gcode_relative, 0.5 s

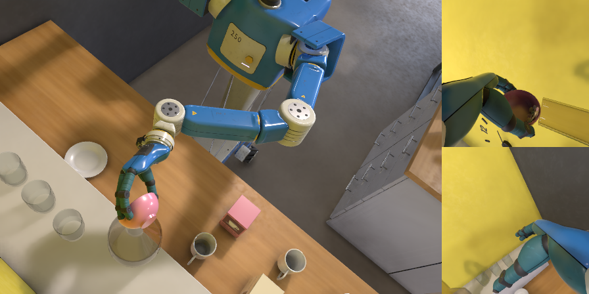R 432 -335 505, 69 66 -29, 71 -70 8, 96, tips 15 -12 123, 21 106 124, 4 106 125. L 821 160 478, 63 66 -41, -68 21 -70, 81, tips 15 2 125, 21 -96 126, 4 -92 126. Camera 989 299 1175, -50 -12 -86, -58 78 22

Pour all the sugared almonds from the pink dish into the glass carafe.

T2 G91 G1 X-1.5 Y-6.1 Z-1.7 A8.3 B-1.3 C-0.1 S66.0
